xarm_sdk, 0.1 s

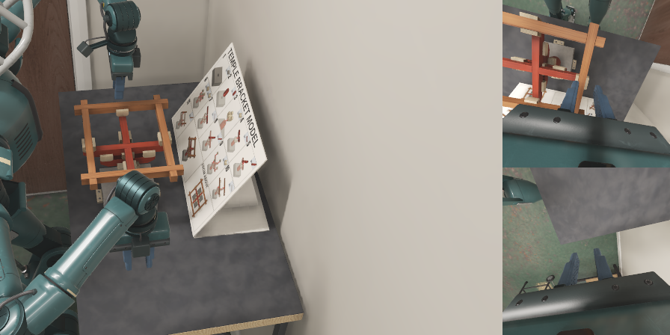R 330 -372 1071, 0 0 -100, 100 -1 0, 28. L 349 119 1087, -8 0 -100, 2 100 -1, 28. Base. Camera 233 -1152 2200, 24 64 -73, 96 -24 11
right.set_servo_cartesian([329.9, -372.2, 1070.8, -179.9, -0.1, 89.4])
right.set_gripper_position(219)
left.set_servo_cartesian([348.7, 118.6, 1086.9, -179.7, -4.6, 178.9])
left.set_gripper_position(219)
base.move(0.0, 0.0, 0.0)

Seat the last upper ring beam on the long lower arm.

right.set_servo_cartesian([330.0, -372.0, 1070.8, -179.9, 0.0, 89.4])
left.set_servo_cartesian([343.3, 175.5, 1086.9, -180.2, -3.1, 178.9])
